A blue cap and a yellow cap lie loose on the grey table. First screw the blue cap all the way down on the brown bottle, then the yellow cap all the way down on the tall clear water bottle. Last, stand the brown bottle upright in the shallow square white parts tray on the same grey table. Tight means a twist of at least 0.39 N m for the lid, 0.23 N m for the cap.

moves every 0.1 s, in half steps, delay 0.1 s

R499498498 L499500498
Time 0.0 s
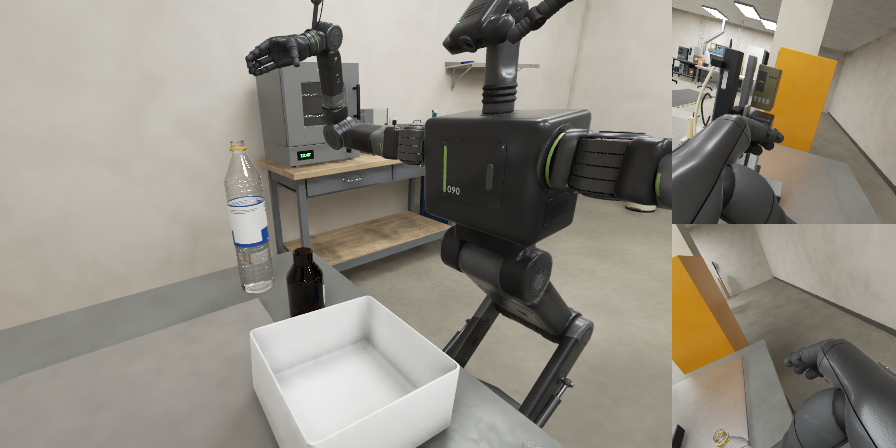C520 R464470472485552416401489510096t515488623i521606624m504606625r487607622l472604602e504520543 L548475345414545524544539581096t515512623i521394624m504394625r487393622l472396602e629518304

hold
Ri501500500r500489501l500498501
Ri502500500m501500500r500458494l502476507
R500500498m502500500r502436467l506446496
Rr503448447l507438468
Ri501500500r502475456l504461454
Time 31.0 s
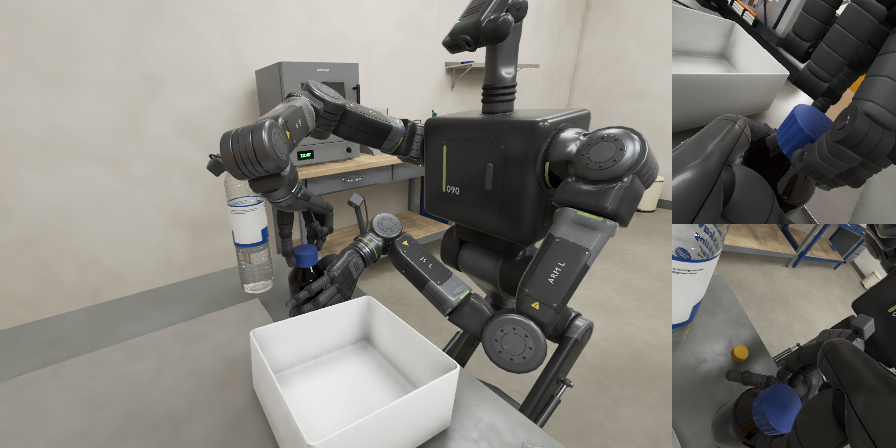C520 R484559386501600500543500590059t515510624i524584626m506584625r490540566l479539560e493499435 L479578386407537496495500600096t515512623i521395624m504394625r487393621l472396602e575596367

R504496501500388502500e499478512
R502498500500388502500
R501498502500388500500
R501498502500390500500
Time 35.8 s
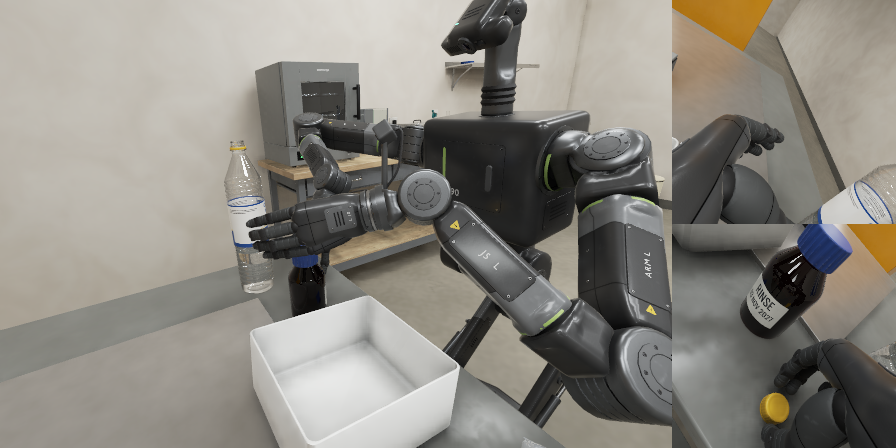C520 R486589417500600499444499417042t515519625i523576626m506576625r490540566l479539560e480516510 L479539377436529571574500567096t515512623i521395624m504394625r487393622l472396602e581573324

R502510500
R502498500
hold
Ri500499499
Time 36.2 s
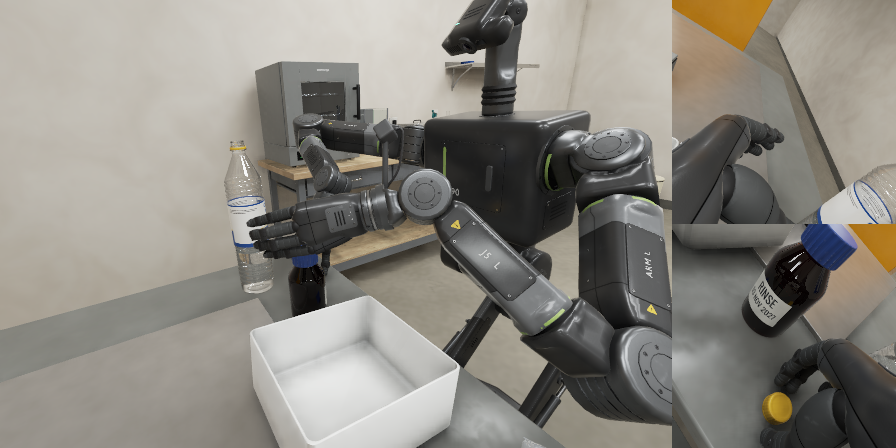C520 R486590417500600499444500417044t515518625i523576626m506576625r490540566l479539560e480516510 L480539377436529571574500567096t515512623i521395624m504394625r487393622l472396602e581573324

hold
hold
hold
R504498501t500504500i500498501m500497500
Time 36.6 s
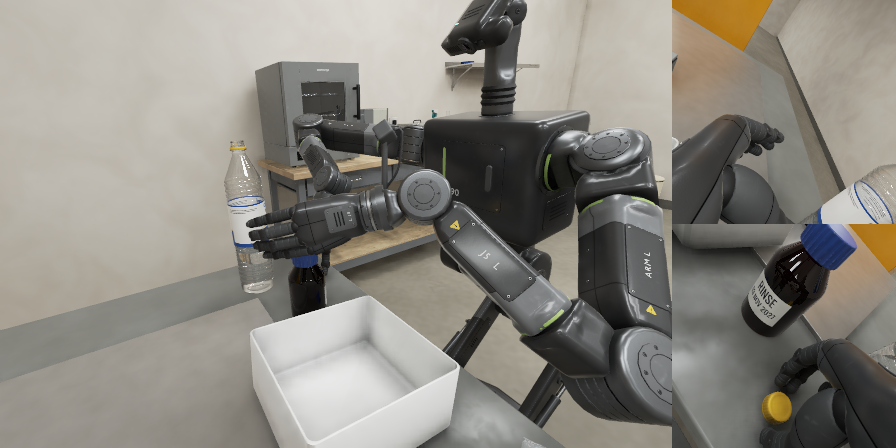C520 R486590417500600499444499417043t515518625i523575625m506576625r490540566l479539560e480516510 L479539377436529571574500567096t515512623i521395624m504394625r487393622l472396602e581573324

Rt500509500i500493501m500492500
R504496501t500513500i500489500m500488500
Rt500505499i500497499m500498499
R502498500t501518495i499491497m500492497r500500498l500500498
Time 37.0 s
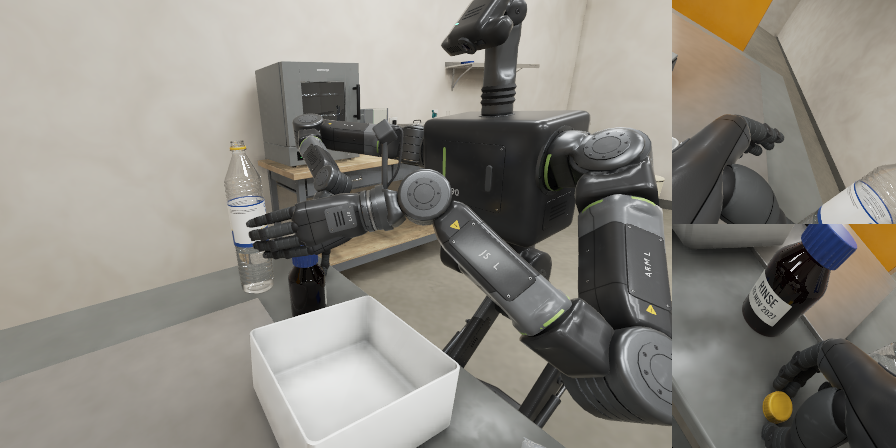C520 R486589417500600499444499417027t515526625i523567626m506568626r490540566l479539560e480516511 L479539377436529571574500567096t515512623i521395624m504394625r487393622l472396602e581573324

Rt503532487i498485495m499485493r500500497
Rt505540481i498479493m499479491l501500497
R504492501t505538482i498479493r500500497
R506468501r500500497l501501497
